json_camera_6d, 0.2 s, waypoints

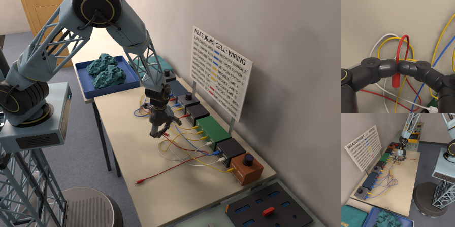R -39 95 1200, 5 69 73, 62 -59 51, 0, tips 0 -13 158, 30 94 176, 0 8 160, -30 100 174. Base. Camera 909, 1 -79 -62
{"arm": {"position": [-0.039, 0.095, 1.200], "rotation": [-0.780, -0.426, 0.457, 0.623, -0.590, 0.514], "gripper": 0.000, "thumb": [0.000, -0.013, 0.158], "index": [0.030, 0.094, 0.176], "middle": [0.000, 0.008, 0.160], "ring": [-0.030, 0.100, 0.174]}, "base": [0.000, 0.000, 0.000]}

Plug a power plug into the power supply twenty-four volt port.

{"arm": {"position": [-0.019, 0.074, 1.228], "rotation": [-0.943, -0.258, 0.209, 0.332, -0.721, 0.609], "gripper": 0.000, "thumb": [0.000, -0.006, 0.154], "index": [0.030, 0.094, 0.177], "middle": [0.000, -0.004, 0.153], "ring": [-0.030, 0.100, 0.175]}, "base": [0.000, 0.000, 0.000]}
